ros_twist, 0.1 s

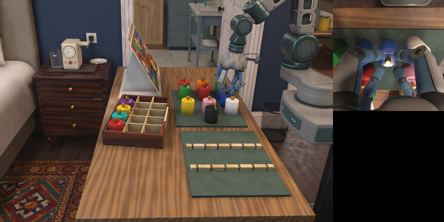R 364 -149 88, 10 0 -99, 71 71 7, 35, tips 0 -27 158, 27 0 158, 0 27 157, -27 0 158. Base. Camera 684 1111 585, -5 -90 -43, -100 4 2

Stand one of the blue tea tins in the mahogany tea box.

twist: {linear: {x: 0.000, y: 0.000, z: 0.000}, angular: {x: 0.00, y: 0.00, z: 0.00}}
gripper: {position: 0.035}
thumb: {thumb_x: 0.000, thumb_y: 0.000, thumb_z: 0.000}
index: {index_x: 0.000, index_y: 0.000, index_z: 0.000}
middle: {middle_x: 0.000, middle_y: 0.000, middle_z: 0.000}
ring: {ring_x: 0.000, ring_y: 0.000, ring_z: 0.000}
cmd_vel: {linear: {x: 0.000, y: 0.000}, angular: {z: 0.00}}
